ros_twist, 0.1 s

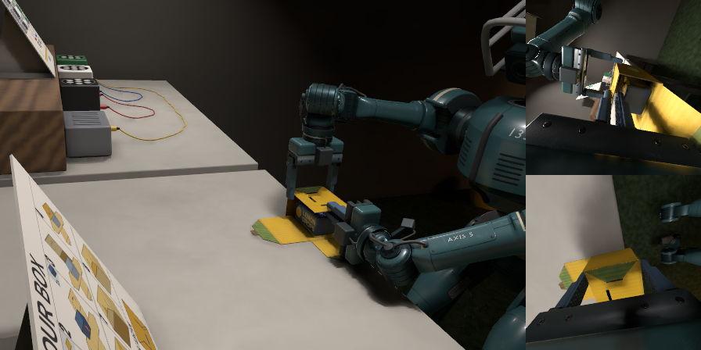R 540 -92 65, 0 0 -100, -100 0 0, 89. L 539 7 64, 0 -100 0, 0 0 -100, 9. Base. Camera 1059 760 474, -40 -85 -36, -92 39 9

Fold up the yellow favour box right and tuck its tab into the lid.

right_twist: {linear: {x: 0.000, y: 0.000, z: 0.000}, angular: {x: 0.00, y: 0.00, z: 0.00}}
right_gripper: {position: 0.086}
left_twist: {linear: {x: -0.005, y: 0.028, z: -0.006}, angular: {x: 0.00, y: 0.00, z: 0.00}}
left_gripper: {position: 0.009}
cmd_vel: {linear: {x: 0.000, y: 0.000}, angular: {z: 0.00}}
